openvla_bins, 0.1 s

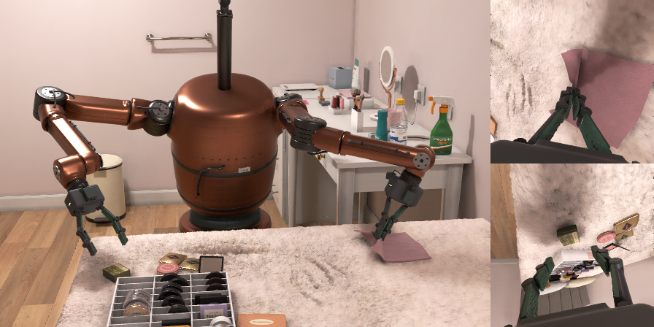R -391 228 1733, 52 79 -33, 73 -20 66, 89. L 418 217 1881, -42 88 21, 90 37 24, 4. Camera 807, -1 -96 -29

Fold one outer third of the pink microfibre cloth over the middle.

128 128 128 128 128 128 164 133 129 129 126 124 141 2
